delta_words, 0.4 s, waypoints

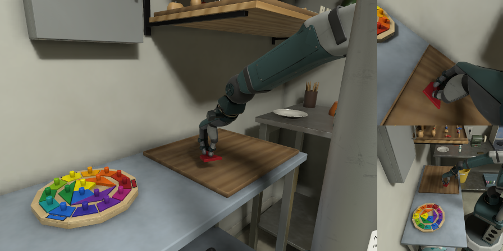R 67 292 716, 1 100 -1, -49 1 87, 5, tips 15 37 124, 24 58 125, 6 56 125. Base. Camera 367, 0 28 96, 100 -1 0

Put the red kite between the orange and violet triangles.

R left 130 up 5 near 56 tipnear 1 ccw 14 tipleft 2 close 5t500505499i499498499m500498499 B500500500
